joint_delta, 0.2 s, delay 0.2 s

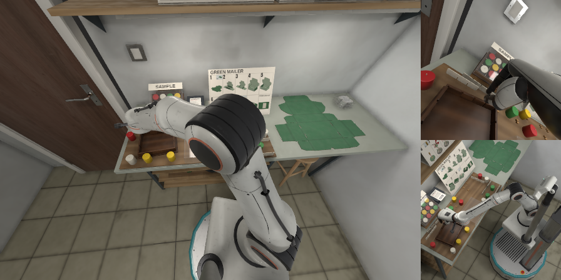R joints -61 27 97 -80 43 86, 505 561 105, 23 6 -97, 94 26 24, 0, tips 21 52 177, 23 76 179, 9 62 105, -14 57 93, -31 56 83. Torso joints 480. Camera 13 172 697, 58 10 -81, 18 -98 0

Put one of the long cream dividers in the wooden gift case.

R520581453302533667502t500499500i499506499m500500501r500500501l500500501
